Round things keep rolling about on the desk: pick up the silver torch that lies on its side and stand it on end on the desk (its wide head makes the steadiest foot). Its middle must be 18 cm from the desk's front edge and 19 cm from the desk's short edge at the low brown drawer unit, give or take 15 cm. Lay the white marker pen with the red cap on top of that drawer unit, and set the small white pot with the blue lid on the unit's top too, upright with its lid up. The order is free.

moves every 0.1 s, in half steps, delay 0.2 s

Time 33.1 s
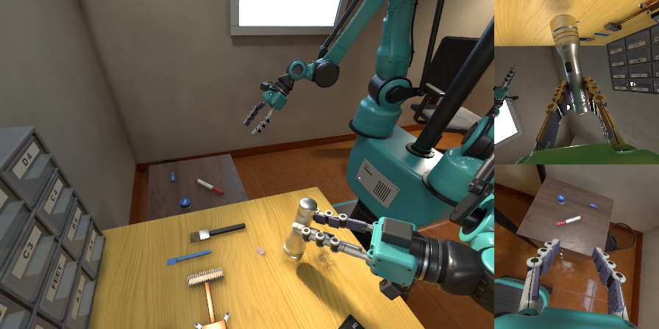C540 R509610442442578476461500592068e606486452 L531586313417524551448500415029e625497327

L501494503
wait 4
L502506501
L502516501
L502524501
L502524501499500502500
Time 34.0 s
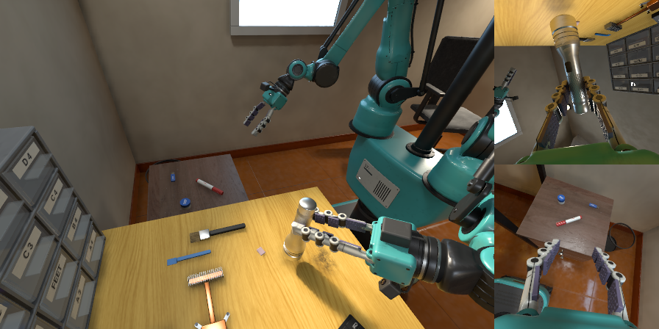C540 R509610442442578476461500592068e606486452 L531587314417524551448500415029e624497327

L502522501
L502516501
hold
hold
hold
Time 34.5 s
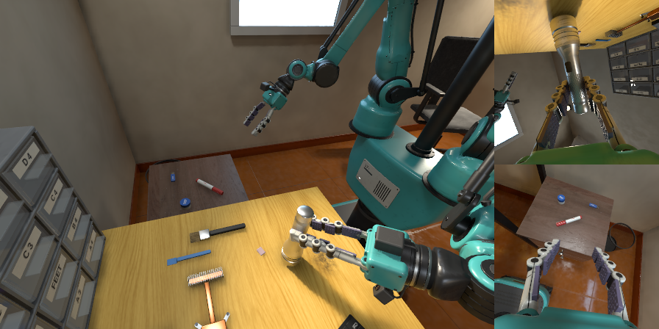C540 R509610442442578476461500592068e606486452 L531592314417524551448500415029e621501324

L502498501500500500540
L502498501500500500540
L502498501500500500540
L502498501500500500531
hold
hold
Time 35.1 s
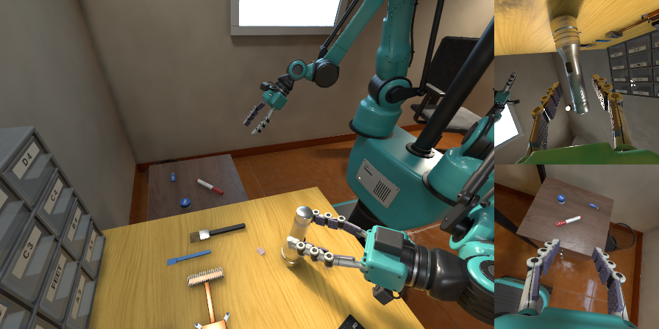C540 R509610442442578476461500592068e606486452 L531592314417524551448500415069e621501323

hold
hold
L503494499
L513490493
L527482485
